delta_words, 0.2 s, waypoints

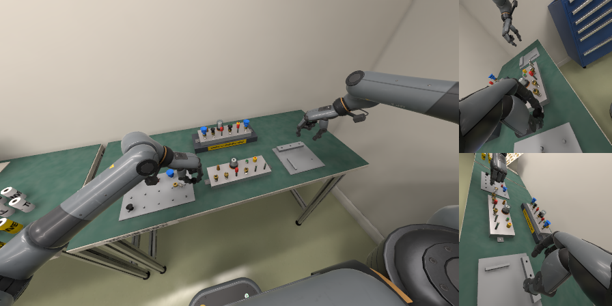R 322 395 503, -4 100 1, -88 -4 46, 29, tips 17 15 123, 26 77 125, 6 44 75, -13 40 67. L -129 461 328, 4 100 1, -88 4 -47, 2, tips 16 -32 123, 24 -57 125, 6 -44 66, -13 -40 58. Base. Head -14 45. Camera 536, 0 71 71, 100 0 0

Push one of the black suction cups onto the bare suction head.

R right 0 close 1t501500500i500500500m500500500r500500500 L right 27 up 7 away 9 ccw 9 close 2t502491498i499509497m500500497r500499498 B500500500
